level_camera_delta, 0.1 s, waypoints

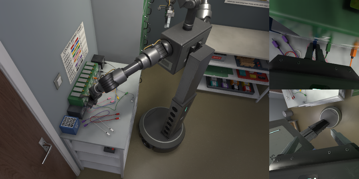R 310 869 1414, -8 83 -55, 3 55 83, 110. L -324 1288 865, -42 91 7, 17 0 99, 11. Base. Camera 1348, 3 77 63, 100 -5 0

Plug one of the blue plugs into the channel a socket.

R499500500 L501500500500501500515 B500500500
